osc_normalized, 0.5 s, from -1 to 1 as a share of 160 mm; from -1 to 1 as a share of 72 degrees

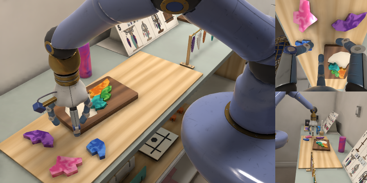R 465 250 80, 1 0 -100, 81 -58 1, 57, tips 0 -32 146, 46 26 146, -21 12 146. Base. Camera -29 638 640, 47 -65 -60, -81 -59 0

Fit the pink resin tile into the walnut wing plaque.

[-0.151, 0.578, -0.104, -0.003, 0.012, 0.072, 0.20, 0.000, 0.000, 0.000, 0.000, 0.000, 0.000, 0.000, 0.000, 0.000, 0.000, 0.000, 0.000]
